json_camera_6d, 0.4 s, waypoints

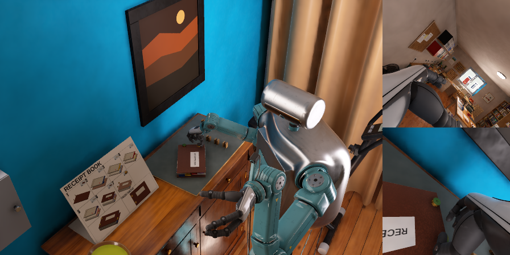R 25 93 2049, 3 81 59, -73 -38 56, 15, tips 17 26 107, 17 68 108, 7 43 72. L 41 212 942, -99 9 -7, -11 -59 80, 96, tips 15 12 123, 21 -106 124, 4 -106 125. Base. Camera 1339, -3 -81 -59
{"right": {"position": [0.025, 0.093, 2.049], "rotation": [-0.678, 0.451, -0.581, -0.735, -0.382, 0.561], "gripper": 0.015, "thumb": [0.017, 0.026, 0.107], "index": [0.017, 0.068, 0.108], "middle": [0.007, 0.043, 0.072]}, "left": {"position": [0.041, 0.212, 0.942], "rotation": [-0.030, -0.806, -0.591, -0.107, -0.585, 0.804], "gripper": 0.096, "thumb": [0.015, 0.012, 0.123], "index": [0.021, -0.106, 0.124], "middle": [0.004, -0.106, 0.125]}, "base": [0.000, 0.000, 0.000]}

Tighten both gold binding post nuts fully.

{"right": {"position": [-0.039, 0.095, 2.050], "rotation": [-0.653, 0.465, -0.597, -0.756, -0.365, 0.543], "gripper": 0.015, "thumb": [0.017, 0.026, 0.106], "index": [0.018, 0.069, 0.108], "middle": [0.006, 0.043, 0.074]}, "left": {"position": [0.040, 0.212, 0.942], "rotation": [-0.031, -0.806, -0.591, -0.107, -0.585, 0.804], "gripper": 0.096, "thumb": [0.015, 0.012, 0.123], "index": [0.021, -0.106, 0.124], "middle": [0.004, -0.106, 0.125]}, "base": [0.000, 0.000, 0.000]}
